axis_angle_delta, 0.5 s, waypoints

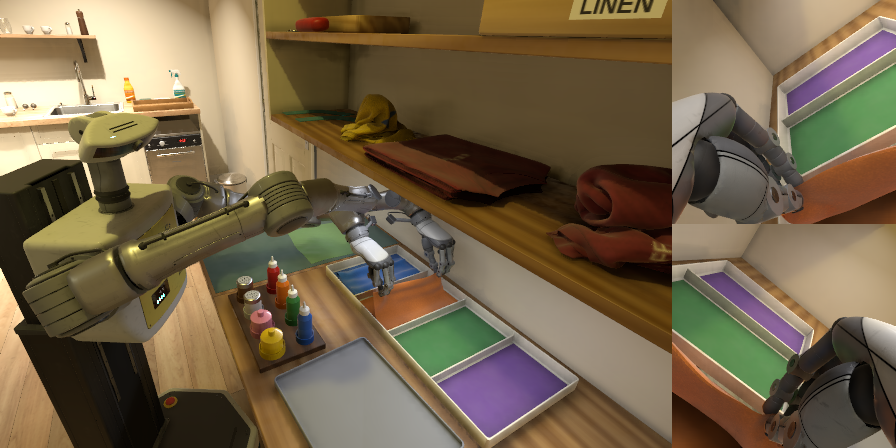R 657 89 91, 15 -21 -97, 56 -79 26, 0, tips 18 44 133, 26 58 135, 6 57 134, -11 47 60. L 828 188 91, 16 -20 -97, -60 76 -26, 0, tips 18 -46 135, 25 -61 135, 7 -57 135, -11 -47 60. Base. Camera 542 -709 699, -1 89 -46, 100 3 2

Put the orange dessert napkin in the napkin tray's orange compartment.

right position: -0.8 1.4 -2.1; rotation: 0.82 0.57 -0.01 5.9; thumb: 0.1 1.3 -0.5; index: -0.2 -0.8 -0.3; middle: 0.0 -0.4 -0.2; ring: 0.0 0.0 0.1
left position: -0.8 1.6 -2.0; rotation: 0.81 0.59 -0.01 6.1; thumb: 0.2 -1.8 -0.8; index: -0.1 0.7 -0.2; middle: -0.1 0.8 -0.4; ring: 0.0 0.0 0.0
base: 0.0 0.0 0.0
